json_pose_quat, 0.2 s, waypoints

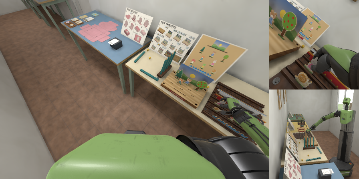R 392 -656 861, 27 -19 -94, 85 -40 33, 18, tips 16 43 123, 21 78 126, 4 74 126, -9 33 67. Base. Camera 118 1 1510, 51 2 -86, 3 -100 0
{"arm": {"position": [0.392, -0.656, 0.861], "rotation": [0.155, 0.835, 0.524, 0.066], "gripper": 0.018, "thumb": [0.016, 0.043, 0.123], "index": [0.021, 0.078, 0.126], "middle": [0.004, 0.074, 0.126], "ring": [-0.009, 0.033, 0.067]}, "base": [0.000, 0.000, 0.000]}

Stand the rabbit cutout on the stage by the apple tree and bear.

{"arm": {"position": [0.392, -0.655, 0.862], "rotation": [0.156, 0.838, 0.519, 0.061], "gripper": 0.015, "thumb": [0.017, 0.048, 0.121], "index": [0.022, 0.074, 0.126], "middle": [0.004, 0.071, 0.126]}, "base": [0.000, 0.000, -0.001]}
